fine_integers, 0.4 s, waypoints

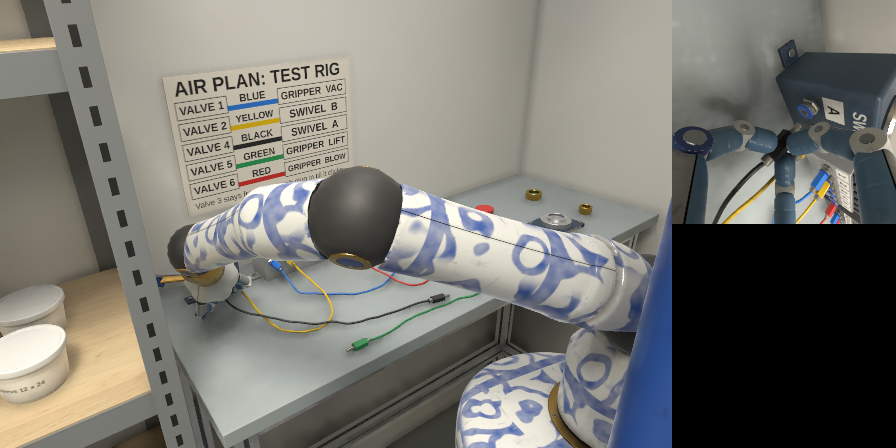R 593 404 48, 69 -15 -71, 48 -64 60, 11, tips 0 -15 132, 10 6 132, -12 8 133. Base. Camera -224 462 532, 85 -32 -41, -37 -93 -5
59295,40407,4821,23500,10058,8625,1124,0,-1506,13237,993,568,13164,-1201,788,13268,0,0,0

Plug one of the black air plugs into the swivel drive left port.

60078,40953,4699,23546,10181,8288,0,0,-1095,12945,964,548,13194,-796,192,12868,11,1,-1
